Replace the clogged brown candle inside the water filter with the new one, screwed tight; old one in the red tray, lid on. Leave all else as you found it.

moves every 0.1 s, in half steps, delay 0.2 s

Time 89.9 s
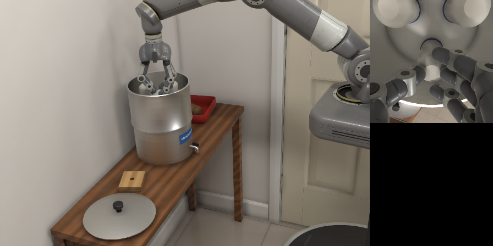C528 R463669642500600500600500493019t500480675i530509677m500522677r470509677e546575594

R502486501500492500500t500498500i500502500m500501500r500502500
R502482501500438500500t500497500i500503500m500503500r500503500
R502482501500404500500t500493500i500510500m500507500r500510500
R499490502500392500500t500496500i500513500m500504500r500513500
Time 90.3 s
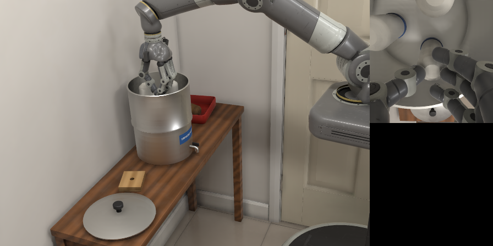C528 R463668642500600500592500460019t500480676i530509677m500522678r470509677e545576592

R498498499500392500500t500502500i500506500m500495500r500506500
R500500500500392500500i500501501m500492501r500502501
R500500500500392500500i500499501
R500500500500394500500m500496500
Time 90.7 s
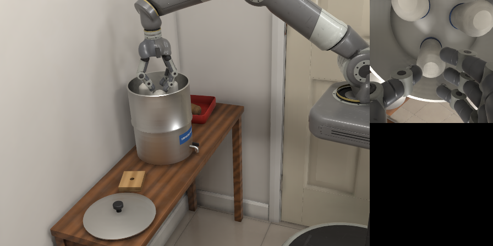C528 R463665642500600500593500537027t500476675i530520677m500526678r470520677e548573597

R500500500500394500500
R502500501500394500500
R502500501500398500500
R500500500498398499500
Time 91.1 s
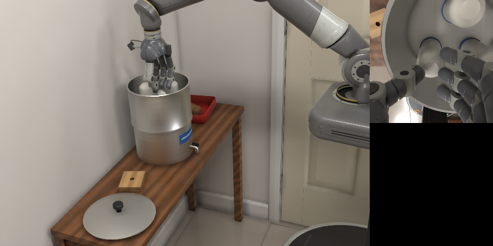C528 R463665642500600501535499594017t500479675i530519678m500519678r470519678e550572603

R500500500498398499500
R500500500500398500500
R500500500500398500500
R500500500498398499500
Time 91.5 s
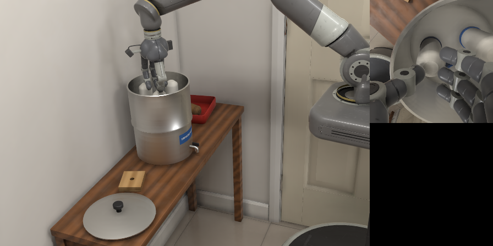C528 R463665642500600500458500591017t500479675i530519678m500519678r470519678e552571608

R500500500498398499500
R502500501500398500500
R502500501500400500500
R500500500500400500500
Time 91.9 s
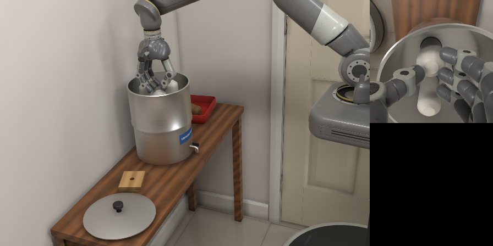C528 R463665642500600500406500533017t500479675i530519678m500519678r470519678e554571613

R500500500500398500500
R500500500500398500500
R500500500498398499500
R500500500498398499500
